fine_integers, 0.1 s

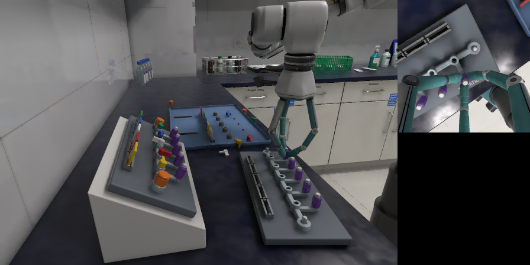R 457 -54 49, -3 -5 -100, -98 -18 4, 8, tips 0 -9 198, 10 6 199, -8 6 198. Base. Camera 827 387 326, -29 -88 -38, -95 32 -2
45689,-5442,4854,23746,-19744,133,772,0,-886,19778,1038,579,19858,-812,589,19784,0,0,0

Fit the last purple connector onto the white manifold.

45713,-5605,4451,15794,-26536,-172,1333,0,534,19275,-1562,-423,18756,1581,-687,18687,4,6,0
